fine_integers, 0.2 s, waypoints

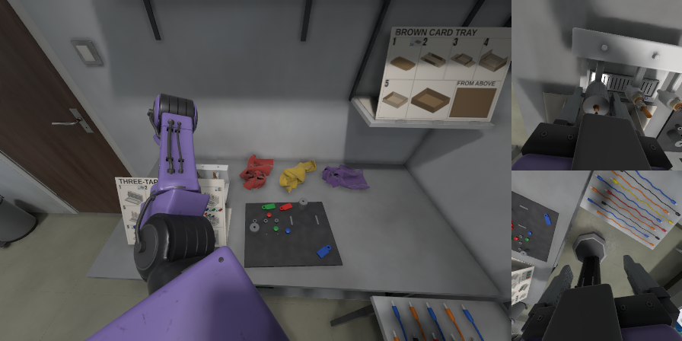R 392 -161 492, 0 0 -100, 0 -100 0, 94. L 177 765 143, 0 1 -100, 75 -66 0, 51. Base. Head 53 45. Camera 99 65 783, 42 56 -71, 80 -60 0
39229,-16128,49241,-31410,-26,-20,9400,17653,76470,14274,-28551,-12990,-30,5072,0,0,0,9277,7907

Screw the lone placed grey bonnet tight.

39204,-16131,49245,-31403,-19,-21,9400,17664,76487,14252,-23684,-20562,-4,5072,7,-7,-1,9274,7908
